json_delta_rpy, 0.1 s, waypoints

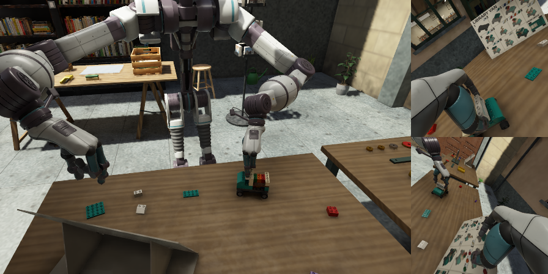R 766 -428 318, 0 0 -100, 52 86 0, 26, tips 22 26 153, 22 90 155, 9 54 92. L 618 100 119, 0 0 -100, -91 40 0, 37, tips 21 -19 153, 22 -97 155, 9 -56 79. Base. Camera 1313 -267 723, -83 23 -52, 27 96 -1

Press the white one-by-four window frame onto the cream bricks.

{"right": {"position": {"x": -0.7, "y": 0.1, "z": -1.1}, "rotation": {"roll": 0.1, "pitch": -0.1, "yaw": -0.6}, "grip": 0.21, "thumb": {"thumb_x": 0.0, "thumb_y": 0.1, "thumb_z": 0.0}, "index": {"index_x": 0.0, "index_y": -0.3, "index_z": 0.0}, "middle": {"middle_x": 0.0, "middle_y": -0.3, "middle_z": -0.6}}, "left": {"position": {"x": 2.1, "y": -1.3, "z": -7.4}, "rotation": {"roll": 0.0, "pitch": -0.1, "yaw": 0.0}, "grip": 0.17, "thumb": {"thumb_x": 2.0, "thumb_y": -25.1, "thumb_z": -4.0}, "index": {"index_x": 3.3, "index_y": 25.0, "index_z": -4.1}, "middle": {"middle_x": 0.0, "middle_y": 0.0, "middle_z": -0.1}}}
